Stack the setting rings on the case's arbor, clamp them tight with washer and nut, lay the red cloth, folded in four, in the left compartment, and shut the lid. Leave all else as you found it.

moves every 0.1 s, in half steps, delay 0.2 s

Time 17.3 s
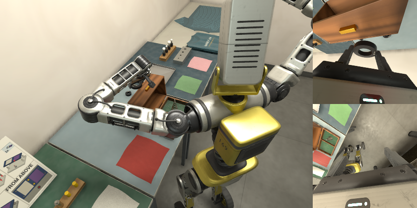C547 R604607470500600500593500536110e652576422 L465659443472586542416500446064e436614361

L593504513500510498500e528474566
L592508509500508500500e535472570
L591512505500506500500e539478571
L592518503500508500500e543488571
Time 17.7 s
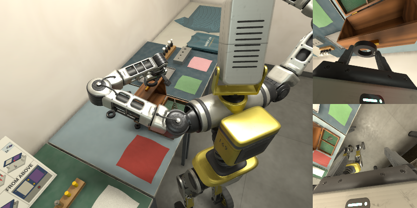C547 R604607470500600500593500536110e652575422 L486660447476587544412500452064e441609377

L588526500500508500500e545494570
L582538498500508500500e546502566
L562560498500506498500e540518556
L540580497
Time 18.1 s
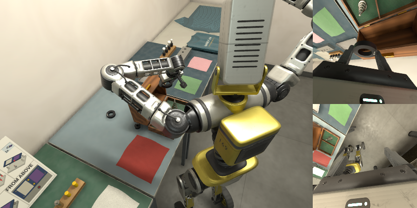C547 R604607470500600500593500536110e652575422 L506665448478586545410500457064e451605393

L523588497
L513586499
L506566499
L504544499e508520512
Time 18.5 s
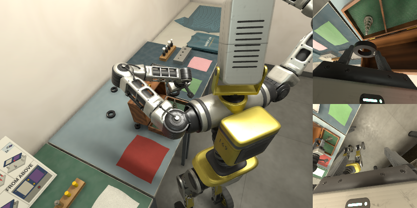C547 R604607470500600500593500536110e652575422 L514683447480587546409500459064e458613404

L500520498
L500504498
hold
hold
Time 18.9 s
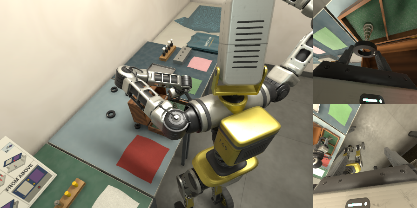C547 R604607470500600500593500536110e652576422 L515691447480587546409501459064e460618407

L500516500
L500536500
L500552498
L500558498
L500560498
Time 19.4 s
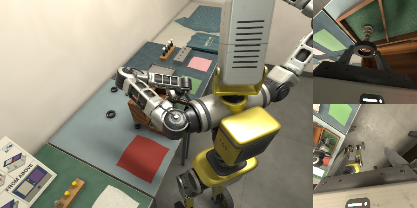C547 R604607470500600500593500536110e652576422 L515695447480587546409500459064e460621408

L500556498e508534510
L500542498e512520509
L500526500e507516504
L500512500
